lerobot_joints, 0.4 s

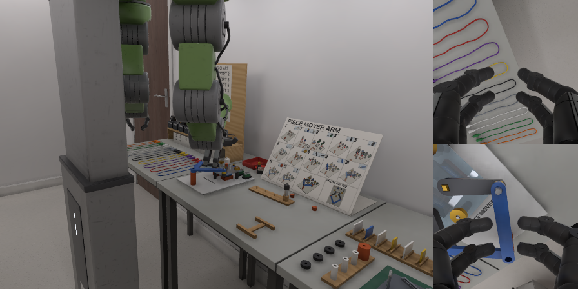R joints -45 -3 43 65 138 133 -47, 364 133 91, -8 8 -99, -70 -72 0, 28, tips 18 -22 131, 18 22 130, -18 22 130, -18 -22 130. L joints 66 -20 72 66 107 163 16, 236 551 194, 0 0 -100, -91 42 0, 30, tips 18 23 147, 18 -23 147, -18 -23 146, -18 23 147. Torso joints 764. Base. Camera -314 -778 480, 59 76 -25, 79 -61 2
{"right_j1.pos": -45.2, "right_j2.pos": -2.6, "right_j3.pos": 42.6, "right_j4.pos": 65.2, "right_j5.pos": 138.4, "right_j6.pos": 132.6, "right_j7.pos": -47.5, "right_grip.pos": 22, "right_thumb_x.pos": 18.1, "right_thumb_y.pos": -22.4, "right_thumb_z.pos": 130.6, "right_index_x.pos": 18.4, "right_index_y.pos": 21.8, "right_index_z.pos": 130.5, "right_middle_x.pos": -18.4, "right_middle_y.pos": 21.8, "right_middle_z.pos": 130.0, "right_ring_x.pos": -18.4, "right_ring_y.pos": -22.2, "right_ring_z.pos": 130.3, "left_j1.pos": 66.2, "left_j2.pos": -20.1, "left_j3.pos": 72.0, "left_j4.pos": 66.0, "left_j5.pos": 106.9, "left_j6.pos": 162.6, "left_j7.pos": 15.7, "left_grip.pos": 24, "left_thumb_x.pos": 18.3, "left_thumb_y.pos": 22.6, "left_thumb_z.pos": 146.5, "left_index_x.pos": 18.4, "left_index_y.pos": -23.1, "left_index_z.pos": 146.6, "left_middle_x.pos": -18.4, "left_middle_y.pos": -22.8, "left_middle_z.pos": 146.3, "left_ring_x.pos": -18.4, "left_ring_y.pos": 23.0, "left_ring_z.pos": 146.8, "t1.pos": 763.6, "forward.pos": 0.0, "left.pos": 0.0, "turn_left.pos": 0.0}

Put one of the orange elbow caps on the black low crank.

{"right_j1.pos": -29.2, "right_j2.pos": -6.3, "right_j3.pos": 39.0, "right_j4.pos": 76.4, "right_j5.pos": 146.0, "right_j6.pos": 130.0, "right_j7.pos": -21.2, "right_grip.pos": 22, "right_thumb_x.pos": 18.0, "right_thumb_y.pos": -22.3, "right_thumb_z.pos": 130.6, "right_index_x.pos": 18.4, "right_index_y.pos": 22.4, "right_index_z.pos": 130.4, "right_middle_x.pos": -18.4, "right_middle_y.pos": 21.8, "right_middle_z.pos": 129.9, "right_ring_x.pos": -18.4, "right_ring_y.pos": -23.1, "right_ring_z.pos": 130.2, "left_j1.pos": 66.2, "left_j2.pos": -20.1, "left_j3.pos": 71.9, "left_j4.pos": 66.0, "left_j5.pos": 106.9, "left_j6.pos": 162.6, "left_j7.pos": 15.7, "left_grip.pos": 23, "left_thumb_x.pos": 18.3, "left_thumb_y.pos": 22.6, "left_thumb_z.pos": 146.5, "left_index_x.pos": 18.4, "left_index_y.pos": -23.2, "left_index_z.pos": 146.5, "left_middle_x.pos": -18.4, "left_middle_y.pos": -22.9, "left_middle_z.pos": 146.3, "left_ring_x.pos": -18.4, "left_ring_y.pos": 23.1, "left_ring_z.pos": 146.8, "t1.pos": 763.6, "forward.pos": 0.1, "left.pos": 0.1, "turn_left.pos": 0.0}
